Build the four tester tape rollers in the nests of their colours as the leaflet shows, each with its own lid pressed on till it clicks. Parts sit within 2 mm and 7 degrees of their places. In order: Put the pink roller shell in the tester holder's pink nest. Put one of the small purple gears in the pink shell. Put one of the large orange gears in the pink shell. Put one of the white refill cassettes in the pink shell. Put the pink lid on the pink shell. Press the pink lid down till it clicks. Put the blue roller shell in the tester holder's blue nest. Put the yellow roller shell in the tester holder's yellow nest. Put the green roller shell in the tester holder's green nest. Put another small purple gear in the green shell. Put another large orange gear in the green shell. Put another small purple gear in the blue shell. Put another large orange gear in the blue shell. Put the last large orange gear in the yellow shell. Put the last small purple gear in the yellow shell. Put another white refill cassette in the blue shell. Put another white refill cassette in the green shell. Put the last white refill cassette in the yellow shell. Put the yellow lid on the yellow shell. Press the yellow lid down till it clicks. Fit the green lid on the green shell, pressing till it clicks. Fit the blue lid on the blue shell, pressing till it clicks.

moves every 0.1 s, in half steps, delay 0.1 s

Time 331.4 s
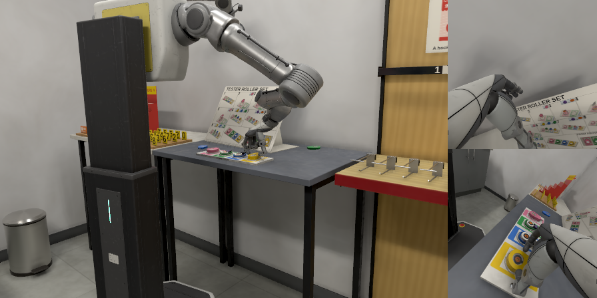C511 R527582616494600493427500568025t515522622i517579623m507547580r489543571e554509520 L516465711500600500450500414104t509510633i525388635m507387635r489387631e416405698

Rt500501500i500495500
Rt501504500i500500499
Rt500504499i501496498m500500499r500500499
Rt500504499i501495498m500500497r500500498
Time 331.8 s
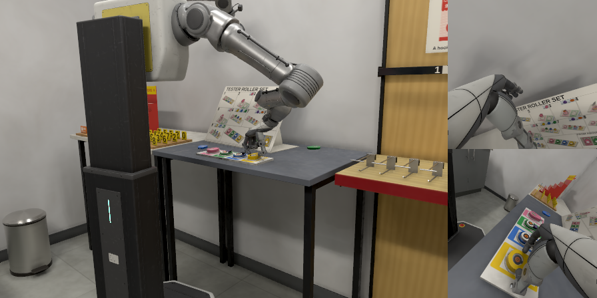C511 R527582616494600493427500568022t515523622i517576624m507547580r489543571e554509521 L516464711500600500450500414104t509510633i525388635m507387635r489387631e416405698

Ri501494499r500500497
Rt500504500m500500497r500500497
Rt500504500m500500498r500501498
Rm500500498r500501498
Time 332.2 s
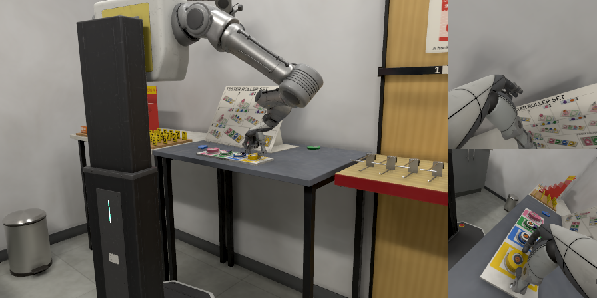C511 R527582616494600493427500568021t515524622i517575623m507547577r489543568e554509521 L516464711500600500450500414104t509510633i525388635m507387635r489387631e416405698

Rt500505499i500495499
hold
hold
R499502498
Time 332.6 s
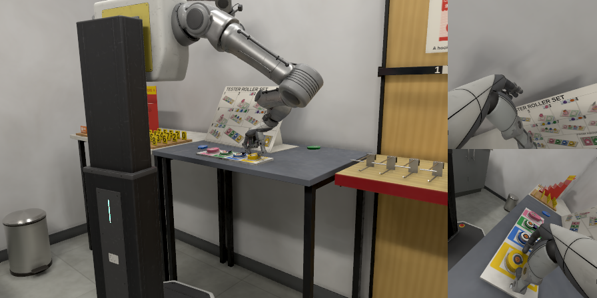C511 R527582616494600494427500568020t515524622i517575623m507547575r489544566e554509521 L516465711500600500450500414104t509510633i525388635m507387635r489387631e416405698

R499504498
R497506500
R497506500500500500500
R499508498
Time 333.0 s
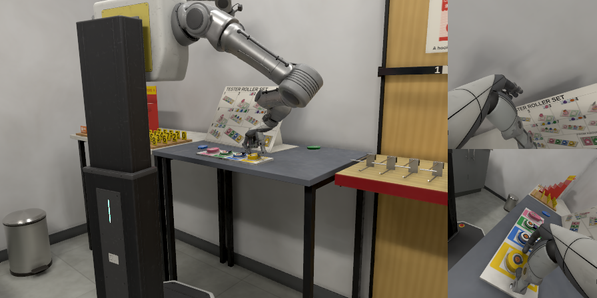C511 R527582617494600494427500568020t515524622i517574623m507547575r489544566e554509521 L516464711500600500450500414104t509510633i525388635m507387635r489387631e416405698

hold
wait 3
R498502497
R498500497e496506501
R499496498
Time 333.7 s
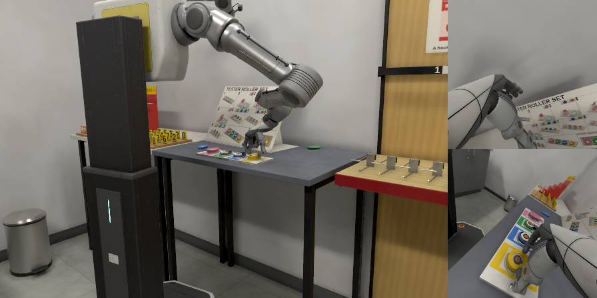C511 R527582617494600494427500568021t515524622i517574623m507547575r489544566e554509521 L516465711500600500450500414104t509510633i525388635m507387635r489387631e416405698

R499494498
hold
Rt501506499i501494499m500500499
hold
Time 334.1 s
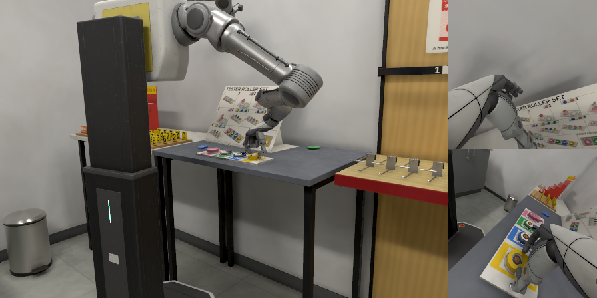C511 R527581616494600494427500568020t515524622i517574623m507547575r489544566e554509520 L516465711500600500450500414104t509510633i525388635m507387635r489387631e416405698

Rt500508498i501492498m500501498r500500498
Rt500509498i501491497m500501498
Rt501510498i502490497m500500498r500501498
Rt501511498m500500498r500501498
R497496500t501511497i502489496m500500498
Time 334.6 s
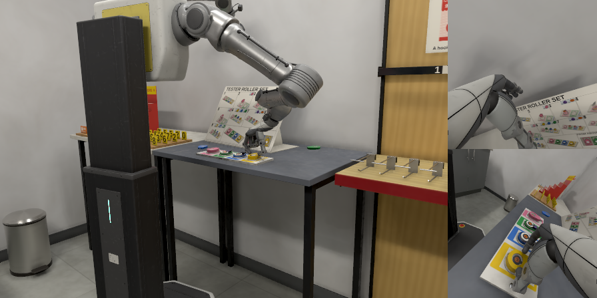C511 R527581616494600494427500568020t515525622i517574624m507548572r489545564e554509520 L516464711500600500450500414104t509510633i525388635m507387635r489387631e416405698

R497494500t501512497i502487495m500501498r500501498
Rt501513497i502486495m500501498
Rt501514497r499501498
Rt501514497m500500498
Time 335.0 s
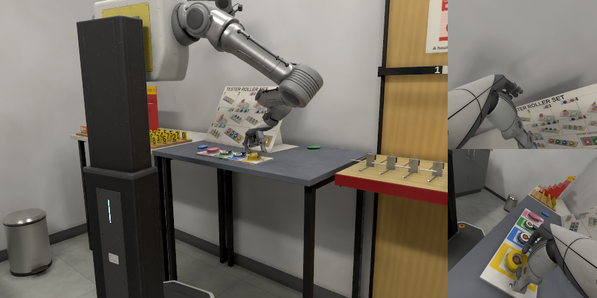C511 R527581616494600494427500568020t515525622i517574624m507548570r489546562e554509520 L516464711500600500450500414104t509510633i525388635m507387635r489387631e416405698

Rt501514496
Rt501514496
Rt501514496
R497496500t501514496
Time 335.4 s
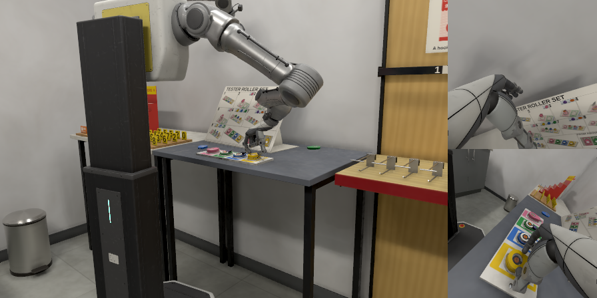C511 R527581616494600494427500568020t515525622i517574624m507548568r488547561e554509520 L516465711500600500450500414104t509510633i525388635m507387635r489387631e416405698

R497492500t501513496
R497490500t501513496
R497490500t501513496
R497492500t501513497i503485494
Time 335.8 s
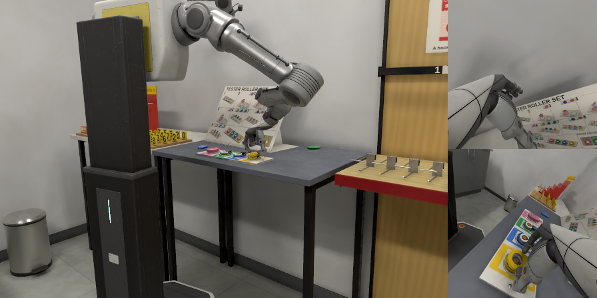C511 R527579616494600494427500568020t516525622i517574625m507548568r488547561e555509520 L516465711500600500450500414104t509510633i525388635m507387635r489387631e416405698

R497494500t501513497
Rt501513497
Rt501514496
Rt501514496
Rt501514496
Rt501514496
Rt501514496
R496500498500502500500t501514496
R496502498t501514496
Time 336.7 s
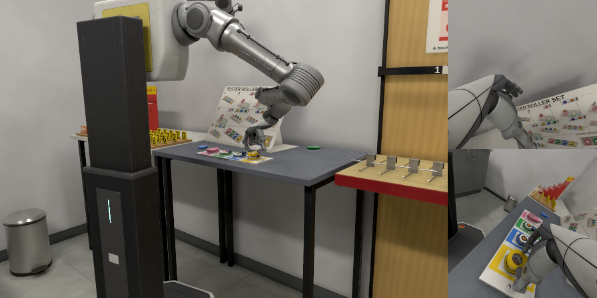C511 R527579617494600494427500568020t515525622i518574625m507548568r488547561e555508520 L516465711500600500450500414104t509510633i525388635m507387635r489387631e416405698

R496506498500502500500t501514496
R497508500t501514496
R497508500t501514496
R497504500t501514497
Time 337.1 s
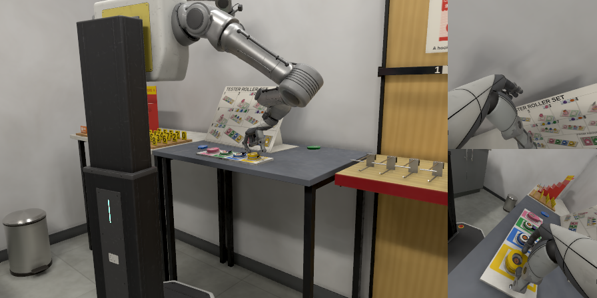C511 R527580616494600493428500569020t515525622i518574625m507548568r488547561e554509520 L516464711500600500450500414104t509510633i525388635m507387635r489387631e416405698

R497504500502498499500t501513497
R497502500502496499500t501514496
R497504500500490500500t502514496
R497502500500484500500
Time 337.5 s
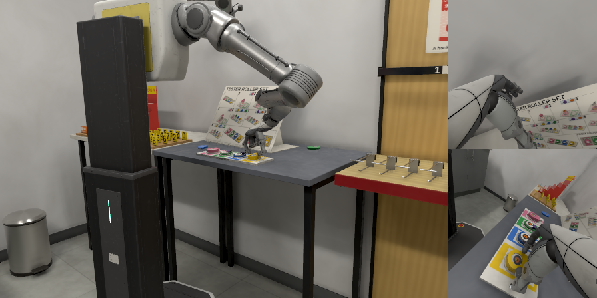C511 R527581616494600494427500568020t515525622i518574624m507548568r488547561e554509520 L516464711500600500450500414104t509510633i525388635m507387635r489387631e416405698

R497502500500484500500
R496502498499488498500
R498502497497500500500
R498502497498514501500
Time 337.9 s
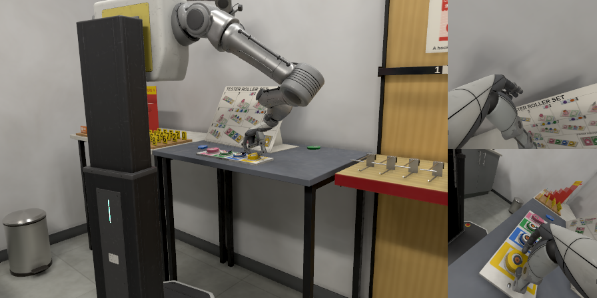C511 R527581617495600494421500561020t515525622i518574624m507548568r488547561e556509523 L516465711500600500450500414104t509510633i525388635m507387635r489387631e416405698

R498502497500524500500
R499502496500528500500
R499502496500526500500
R498502497500520500500
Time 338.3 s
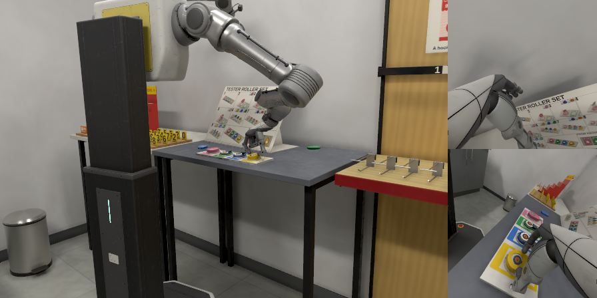C511 R527581616493600494430500571020t515525622i518574624m507548568r488547561e554509519 L516464711500600500450500414104t509510633i525388635m507387635r489387631e416405698

R498502497499508498500
R496502498499494498500
R496502498500484500500
R497502500500482500500
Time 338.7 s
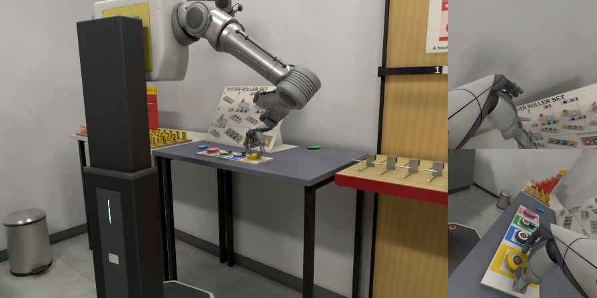C511 R527581616493600494434500575020t515525622i518574624m507548568r488547561e552510518 L516464711500600500450500414104t509510633i525388635m507387635r489387631e416405698

R499502498500488500500
hold
hold
hold
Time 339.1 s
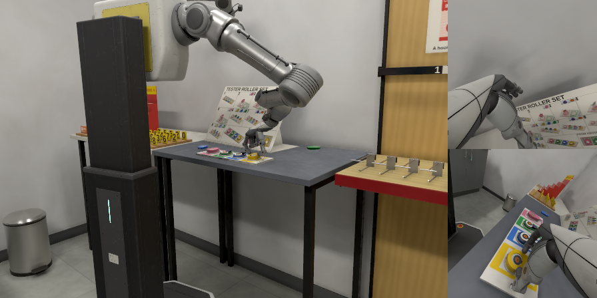C511 R527581616494600494428500569020t515525622i518574624m507548568r488547561e554509520 L516465711500600500450500414104t509510633i525388635m507387635r489387631e416405698

R496504498
R496506498
R496508498
hold
